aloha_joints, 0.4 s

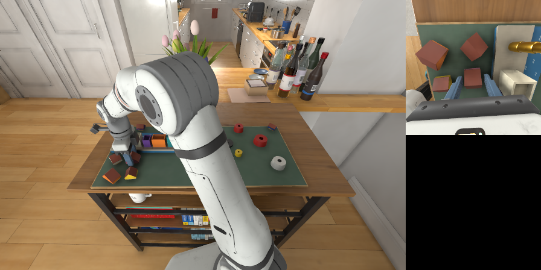R joints -32 24 99 0 56 -48, 508 283 36, 0 0 -100, 98 -18 0, 50. Torso joints 455. Base. Head -15 42. Camera 5 128 553, 72 -19 -67, -26 -97 0
[-0.563, 0.426, 1.733, 0.001, 0.977, -0.830, 0.46, 0.455, 0.000, 0.000, 0.000, -0.263, 0.732]

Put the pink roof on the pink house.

[-0.563, 0.432, 1.736, 0.001, 0.969, -0.830, 0.26, 0.455, 0.000, 0.000, 0.000, -0.263, 0.732]
